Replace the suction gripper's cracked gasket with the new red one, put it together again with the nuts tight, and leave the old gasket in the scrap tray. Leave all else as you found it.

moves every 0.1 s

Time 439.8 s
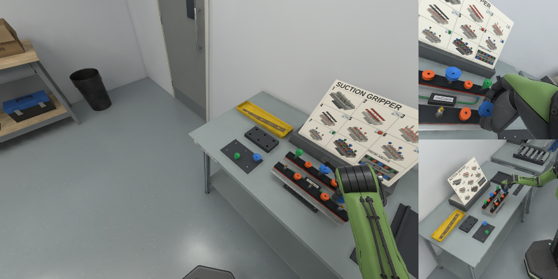C548 R616643311500600501598500522026t515525624i523566625m507567625r489543556e593622235

R516496487499517500500
R512497490499513500500
hold
hold
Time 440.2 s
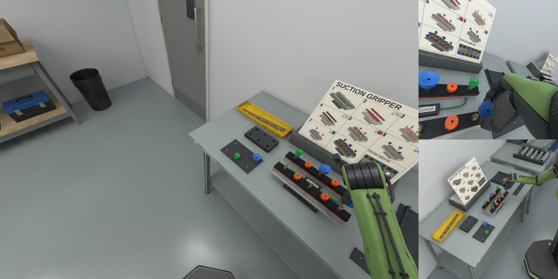C548 R620642307500600500600500504026t515525624i523566625m507567625r489543556e595620236

R500499499500500500500
hold
R500500500
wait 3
R501504502500498500500
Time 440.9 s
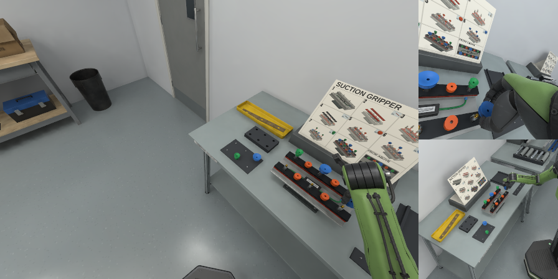C548 R621642307500600500600500504026t515525624i523566625m507567625r489543556e596620236

R502509503500497500500
R502512503500496500500
R501511501500496500500
R500510500500497500500
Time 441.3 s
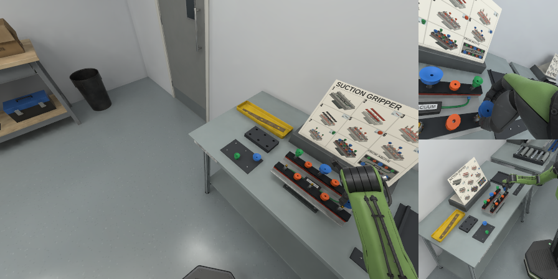C548 R621647308500600500600500509027t515525624i523567625m507568625r489543556e595621235

R500508500501498500500
R500507500501498500500t502514497i500495499m499493498
R500506500500498500500
R499504500500498500500
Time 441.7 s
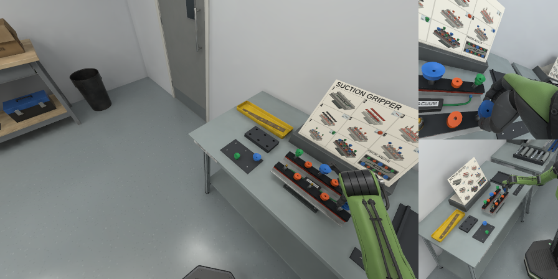C548 R621650308500600500599500512030t516523624i524568625m506568626r489543556e594621233

R499502500
hold
hold
R500503501500499500500t500519495i499492498m500490496
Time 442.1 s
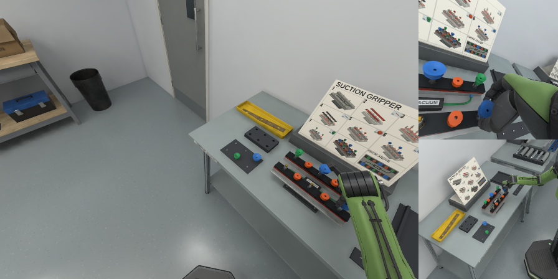C548 R621650308500600500599500513031t516523625i524568626m506569626r489543556e594622232

R500506500500498500500t502530490i498486496m500484494r500499501
R500508500500498500500t503536487i498483495m500482493
R500508500500498500500t503537486m499481492
R500510500499497500500
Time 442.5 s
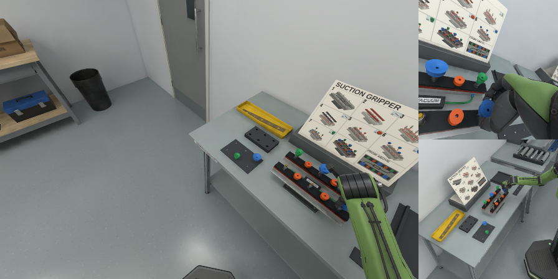C548 R622651309501600501599499516029t515524624i525568625m505569625r489542556e594622232

R501512500r500501499
R501513500499499501500
Ri496483494m501481493
R502512500499499501500
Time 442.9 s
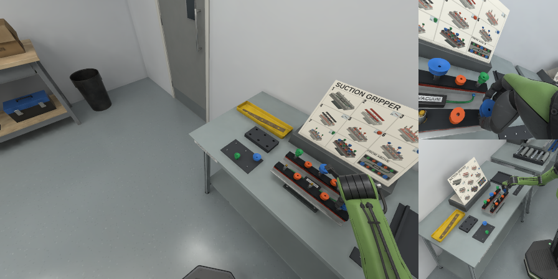C548 R622652309501600501598499518029t514525624i525568625m504570625r489543556e594622232

R502511500
R502508499499501501500
R502504499499503501500
R502501499499503501500
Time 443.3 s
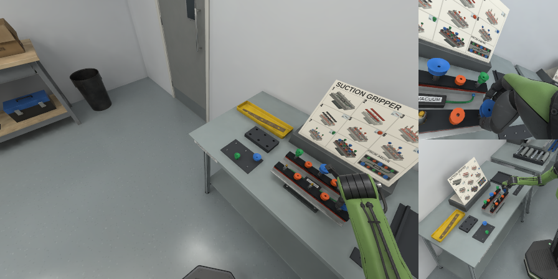C548 R621652308500600500599500516029t514524624i524568625m504570625r489543556e594622232

R501498499500503500500
R501498499500502500500
hold
hold
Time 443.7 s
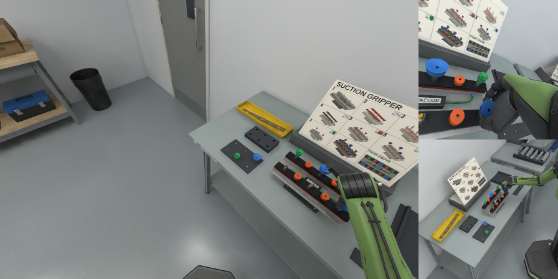C548 R621652308500600500599500514029t514524624i524568625m504570625r489543556e594622231

R500500499
hold
R500499499500500500500
hold
Rt504531489i498486496m501483494
Rt501513497i499494499m501493498
Rt500499500i500501500m500501500
R500500500t499498500i499502500m499502500
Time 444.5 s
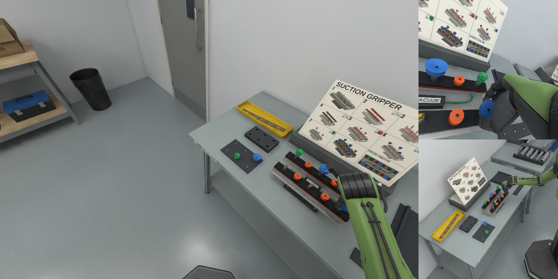C548 R621652308500600500599500514031t515523624i525569625m505570625r489543556e594622231

Rt499497500i499503500m499503500
Rt500497500i500504500m500504500
Rt500490500i500510500m501509500r500498504
Rm501508500r501497506
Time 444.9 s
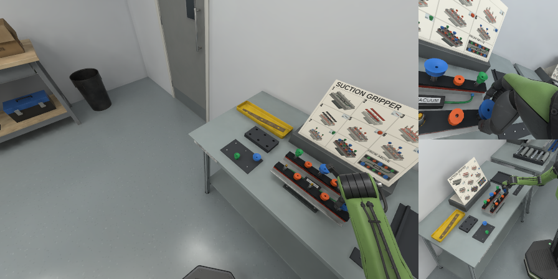C548 R621652308500600500599500514042t514518625i525574625m504576626r489543556e594622232

Rt501494500i499507500m501506500r501498507
Rm501502500r500499506
R499499500r500500504
R500490500500503500500r500500503
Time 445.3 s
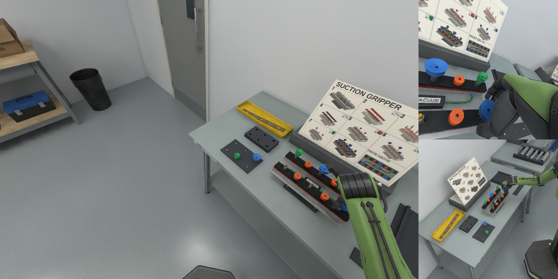C548 R621652308500600500599500514054t515512624i524581625m506581626r490540564e594622232

R500479500500506500500
R499473503500505500500
R496475505
R492484510500494500500
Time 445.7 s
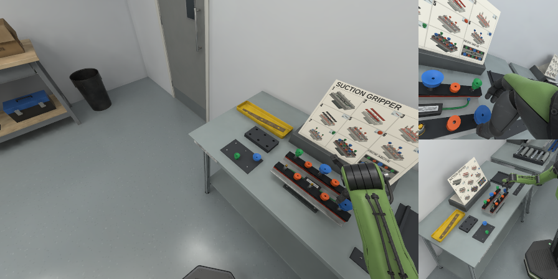C548 R620642309500600500600500508054t515512625i524581625m506581626r490541566e595620237

R488494514500486500500
R485501517500482500500
R484503519500481500500
R483505521500481500500
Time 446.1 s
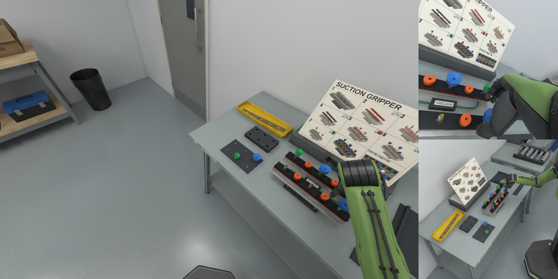C548 R615641315500600500595500530054t515512625i524581625m506581626r490541566e592622239

R482506522500481500500
R480507523500482500500
R479507524500482500500
R477507526501482500500
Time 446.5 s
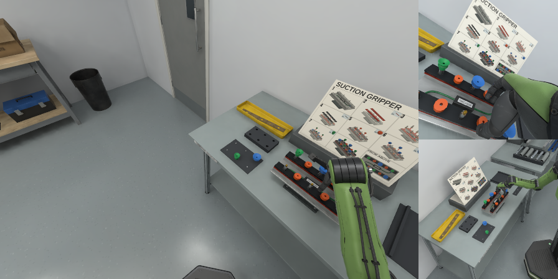C548 R607644324500600499584500554054t515512625i524581625m506581626r490541566e585626243

R476508527501482500500
R475509529500482500500
R473509531500481500500
R471509534501481500500
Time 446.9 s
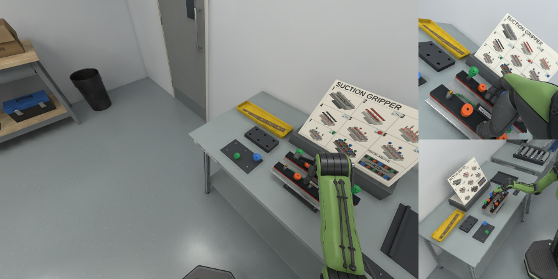C548 R598647336500600500567500575054t515512625i524581625m506581626r490541566e576629250

R469510536501482500500
R467510538500482500500
R466510540500482500500
R465511541501483500500
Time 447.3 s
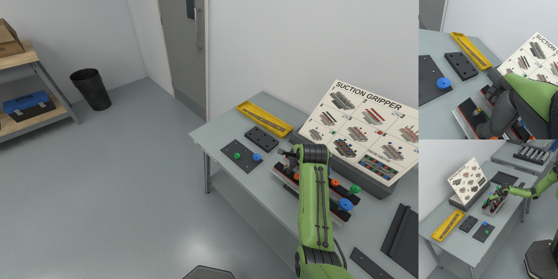C548 R585652352500600499545500589054t515512625i524581625m506581626r490541566e565628262

R464512541501484500500
R466516539500485500500
R469522538500487500500
R473530535501490500500
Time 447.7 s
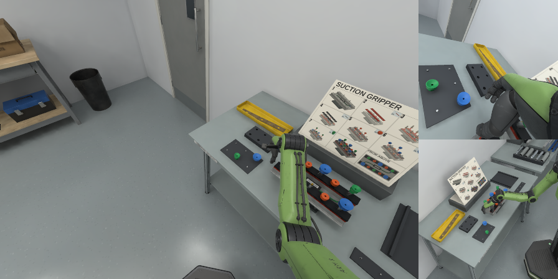C548 R571658368500600499524501597054t515512625i524581625m506581626r490541566e556624274

R476536533501491500500
R481537526501494500500
R487535519501496500500
R493531510
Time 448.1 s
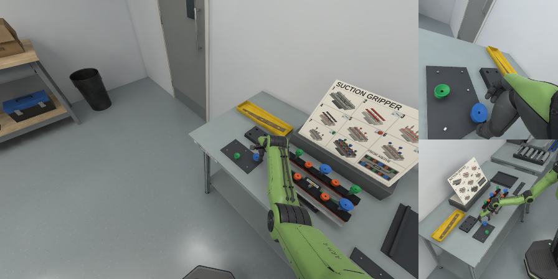C548 R563673379500600500514500599054t515512625i524581625m506581626r490541566e552617283

R498524503
R500514500
R500506499500500500500
hold
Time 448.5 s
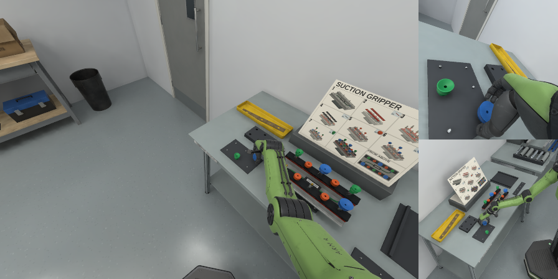C548 R562680381500600500514500599054t515512625i524581625m506581626r490541566e552615285

hold
R501500498
R501500496
hold
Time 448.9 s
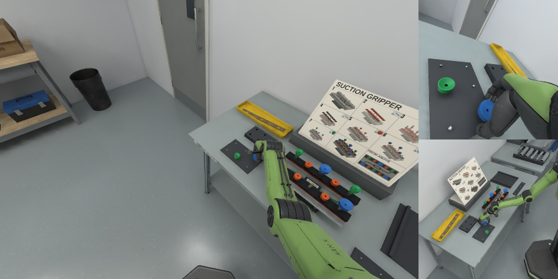C548 R563680379500600500514500599054t515512625i524581625m506581626r490541566e552616285

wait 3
R500500500
Rt500505500i500495500m500495500
hold
Rt500505500i500495500m500495500
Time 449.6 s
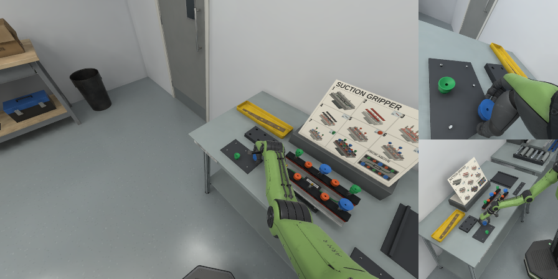C548 R563680379500600500514500599047t515515625i524578625m506578626r490541566e552616284

Rt500504500i500495500m500495500
Rt500504500i500495500m500495500
Rt500504500i500495500m500495500
Rt500504500i500495500m500495500
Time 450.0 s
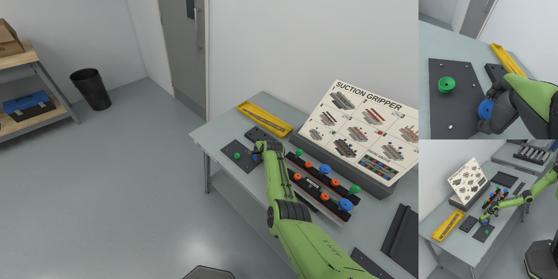C548 R563680379500600500514500599037t515520625i524572625m506572626r490541566e552616284

Rt500504500i500495500m500499500
Rt499500500i500499500m500499500
Rt500506499i500498499m500497499r500500499
Rt501511498i499495499m500494498r500500497
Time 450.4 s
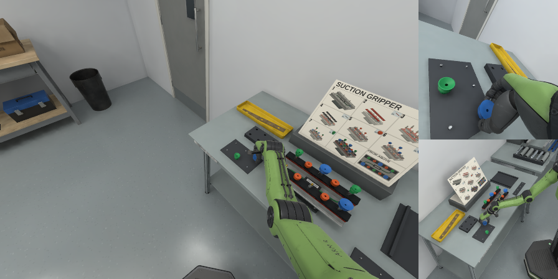C548 R563680380500600500514500599035t515521625i524570626m506571626r490541566e552616284

Rt501515496i499493498m500492497
Rt501513497r500500497
Rt501513497i499492498m500491498r500500497
hold
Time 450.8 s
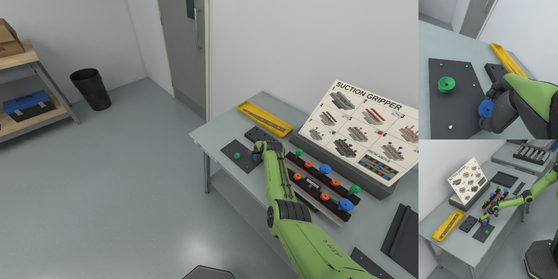C548 R563680379500600500514500599030t515524624i524569625m506569625r490541562e552616284

Rr500500497
Rm500493498
R500496499r500501497
R500490499
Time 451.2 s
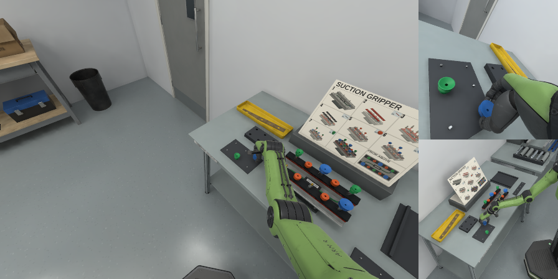C548 R563679379500600500514500599027t515526624i523568625m506568625r490541559e552616284

R502482496500501500500
R507476491500502500500t501512498i499493499m500493498r500501498
R513472483500504500500
R519468477500507500500
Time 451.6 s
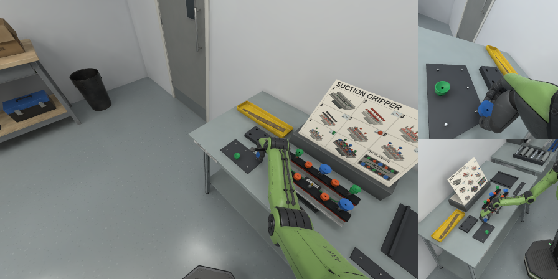C548 R566670376500600500517500599026t515526624i523567625m506567625r490542556e553620279

R522466472500509500500
R524465471500509500500
R523466470499510500500
R524466471499511500500
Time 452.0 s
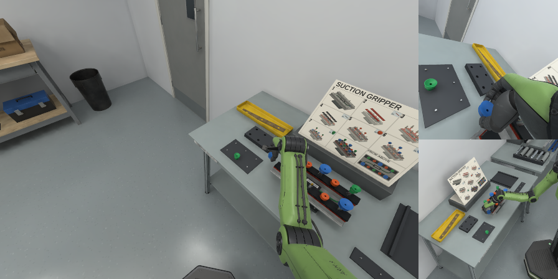C548 R575656364500600501529499596026t515526624i523567625m506567625r490542556e557626270

R522469473499511500500
R520473476499510500500
R516478481499509500500
R513483486500507500500
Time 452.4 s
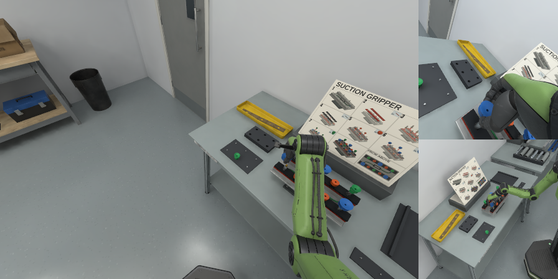C548 R582645354500600500543500590026t515526624i523567625m506567625r490542556e564627265

R508489491500505500500
hold
hold
hold
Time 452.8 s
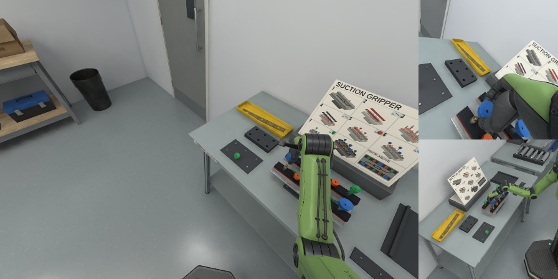C548 R585642352500600500547500588029t515524625i523567625m506568625r490542556e566627264

R500500500
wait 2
R499505500
R499510500499499500500
R499513499
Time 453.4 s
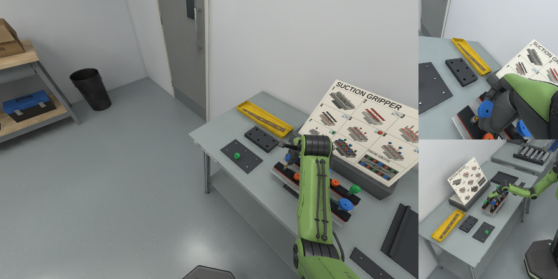C548 R584644352500600500546500589031t515522625i523568625m506568626r490542556e566627264

R499512500500499500500
R499510500
R500508500
R500507500
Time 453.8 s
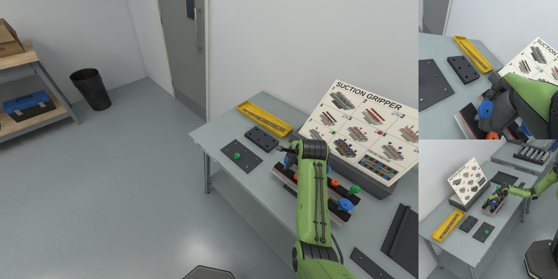C548 R584648352500600500545500589032t515522625i523568626m506569626r490542556e565628262

R500507500
hold
hold
hold
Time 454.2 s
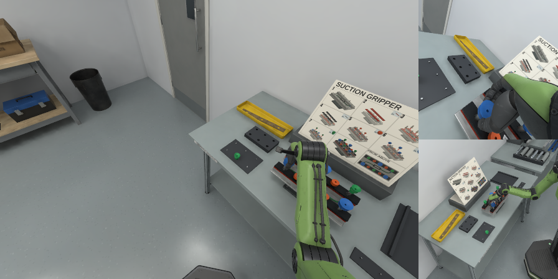C548 R584650352500600500545500589032t516521625i523568625m506569626r490542556e565628262

R500501500
Rt501521494i500492498m500491497
R500504500t502532489i499486496m499486494r500500501
R501506500t503537486i498483495m499483493
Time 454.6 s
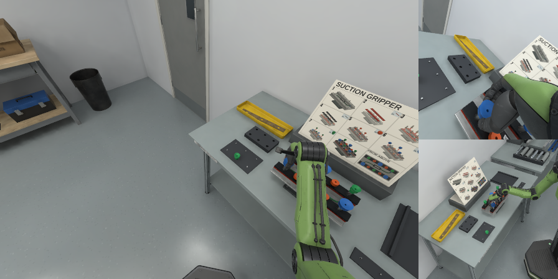C548 R584651351500600500545500589031t516522625i524568625m506569626r490542556e565629261

R500508500500499500500t503538486i497482495m499482493r500501500
R501509500
R501511500i498482494
R502513500
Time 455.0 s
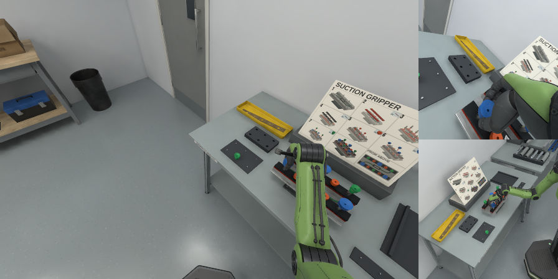C548 R584652352500600501545499590030t515523625i524568625m505568625r490543556e565629262

R502514500
R502514500
hold
R502512500
R502509500
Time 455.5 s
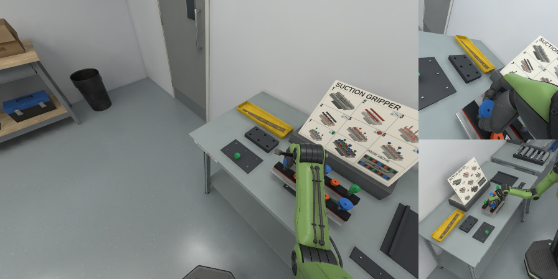C548 R585652352500600501545499590029t515523624i525566625m505568625r490543556e565629262

R502505500
R502502500499500500500
R502500500
R502499500
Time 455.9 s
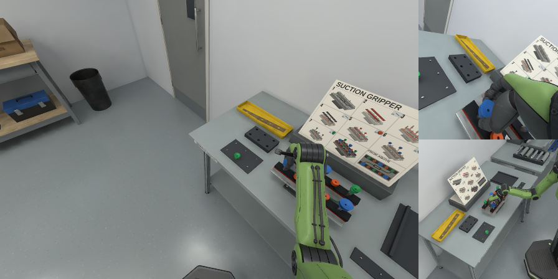C548 R584652351500600500545500590029t515523625i525566625m505568625r490543556e565629261

hold
hold
R501500500
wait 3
Rt502523493i497490497m501489496
Rt500504500i500498500m500498500
Rt500499500i500501500m500501500
Rt500498500i500502500m499502500
Rt500497500i500503500m500504500
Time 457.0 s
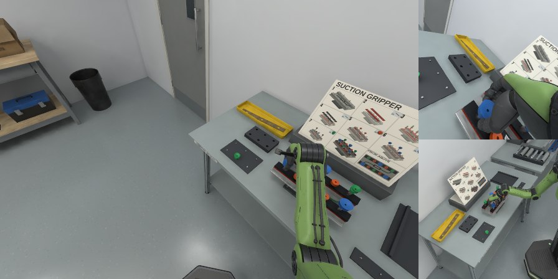C548 R584652351500600500545500590034t516520625i526569625m505570625r490543556e565629261

Rt499495500i500506500m500506500r500499501
Rt499492499i499510500m501509500r500498505
R499500500t499495499r500497507
Rt500498500i498505500m501504500r500498507
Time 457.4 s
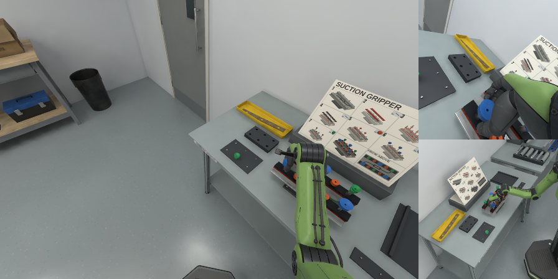C548 R584652351500600500545500590050t515513624i525578625m505578625r490541560e565629261

Rt500501500r500499505
R500496500
R500485501500501500500
R499477503r500500501
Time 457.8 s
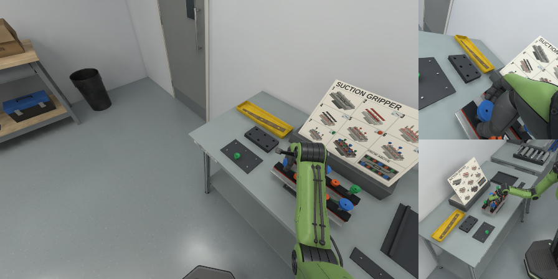C548 R584649351500600500545500589050t515514624i524579625m506579625r490540565e565628262

R494477507500498500500
R486487511500494500500
R477500517500490500500
R469512522500487500500
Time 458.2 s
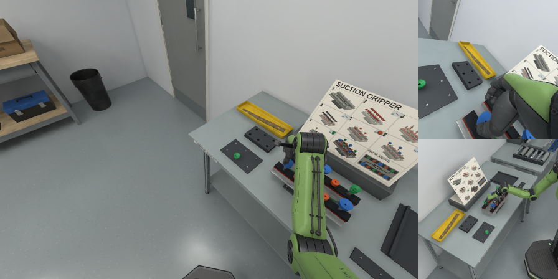C548 R579644356500600500538500592050t515514624i524579625m506579625r490540566e562627267

R462520526500484500500
R457525527500483500500
R455527528500483500500
R455527527500484500500
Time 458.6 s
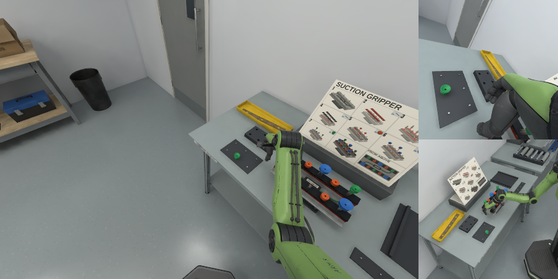C548 R563653367500600499516501599050t515514624i524579625m506579625r490540566e551625273

R455527527501486500500
R456528527501487500500
R457528527501488500500
R462529523501490500500
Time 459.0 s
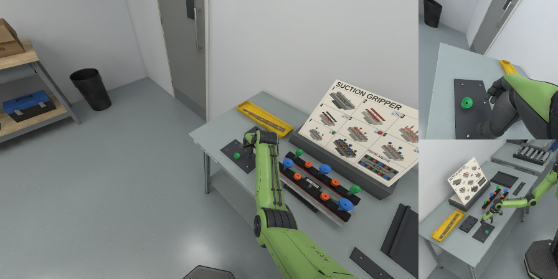C548 R545665378500600500496500600050t515514624i524579625m506579625r490540566e542619281

R472531516501494500500
R484531509500497500500
R493527504
R498520501501501500500
